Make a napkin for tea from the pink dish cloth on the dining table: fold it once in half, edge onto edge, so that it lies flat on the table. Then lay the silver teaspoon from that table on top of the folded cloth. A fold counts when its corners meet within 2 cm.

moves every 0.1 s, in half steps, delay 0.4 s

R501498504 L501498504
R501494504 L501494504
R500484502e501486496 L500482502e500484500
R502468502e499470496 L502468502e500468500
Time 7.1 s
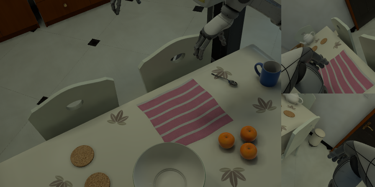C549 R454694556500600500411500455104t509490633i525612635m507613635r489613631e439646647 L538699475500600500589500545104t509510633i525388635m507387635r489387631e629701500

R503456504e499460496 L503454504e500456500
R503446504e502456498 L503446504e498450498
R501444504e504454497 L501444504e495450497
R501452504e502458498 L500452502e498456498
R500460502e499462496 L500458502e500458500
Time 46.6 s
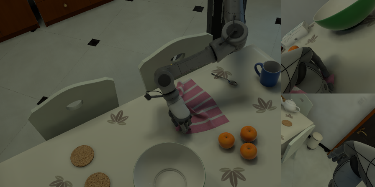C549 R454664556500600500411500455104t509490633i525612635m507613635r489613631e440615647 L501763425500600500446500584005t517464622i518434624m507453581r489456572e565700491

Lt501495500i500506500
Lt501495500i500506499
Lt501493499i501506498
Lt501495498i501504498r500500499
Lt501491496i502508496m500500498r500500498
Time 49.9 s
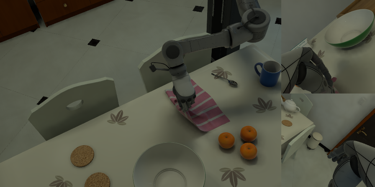C549 R454664556500600500411500455104t509490633i525612635m507613635r489613631e440615647 L506733429500600500465500594000t518457624i520441625m507451568r489454560e581684486

L521498523500526502500t502488495
L522500525500530500500t502488495
L524502525500532500500t502488495e553470505
L527506522500532502500t502488495e555464506
L533510518501532504500t502488495
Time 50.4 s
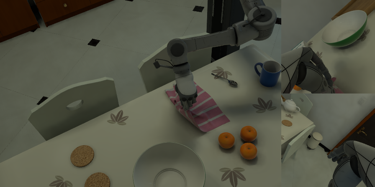C549 R454663556500600500411500455104t509490633i525612635m507613635r489613631e440615647 L509734433500600500479500598000t518457624i520441625m507451568r489454560e590682486

L536514513503532506500t502488495
L540518510503532506500t502488495
L542522510501532506500t502488495
L542522508501532508500t502488495
L541522506503532508500t502488495
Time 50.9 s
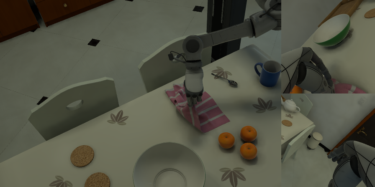C549 R454664556500600500411500455104t509490633i525612635m507613635r489613631e440615647 L515736437499600500506500600000t518457624i520441625m507451568r489454560e602674488

L541522506503532508500t502488495
L545524504501530508500t502488495
L550528499501530506500t502488495
L559538488503528508500t502488495
L567548476505524507500t502488495
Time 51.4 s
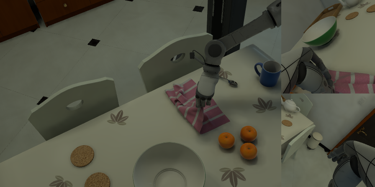C549 R454663556500600500411500455104t509490633i525612635m507613635r489613631e440616647 L526743439494600503536500593000t518457624i520441625m507451568r489454560e616662492

L567546472505520507500t502488495
L557540476505516507500t502488495
L544530482503512506500t502488495
L531520488500508502500t502488495
L518508495500504500500t502488495
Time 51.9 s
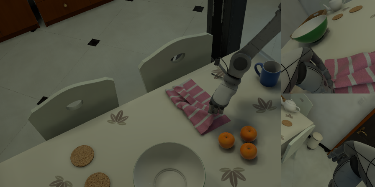C549 R454663556500600500411500455104t509490633i525612635m507613635r489613631e440616647 L542755436488599509560500580000t518457624i520441625m507451568r489454560e623656496

L506500501t502488495
Lt502488495
Lt502488495
Lt502488495
Lt502488495
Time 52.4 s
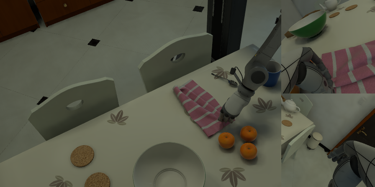C549 R454664556500600500411500455104t509490633i525612635m507613635r489613631e439616647 L549760432486598512566500575000t518457624i520441625m507451568r489454560e621655495

L501496506t502488495
L501496508t502488495
Lt502488495
Lt502488495
Lt502488495
Lt502488495
L501496506498504500500t502488495
